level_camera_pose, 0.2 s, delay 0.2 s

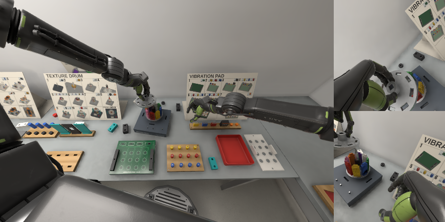R 120 446 361, -41 91 -7, -18 0 98, 28, tips 15 17 124, 15 77 125, 6 43 74, -10 40 66, -21 39 59. L -116 384 438, 9 99 -4, -31 -1 -95, 19, tips 15 -30 123, 24 -65 125, 6 -62 124, -10 -43 56, -22 -41 51. Base. Camera 610, 0 75 66, 100 0 0
R530612340459591493482500598028t500500500i500500500m500500500r500500500l500500500 L471596359509599496469499405019t500500500i500500500m500500500r500500500l500500500 B500500500

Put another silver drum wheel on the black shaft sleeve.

R530611340i500500499 L476597363510599497467500405004t503476492i497517494m500510496l501500500
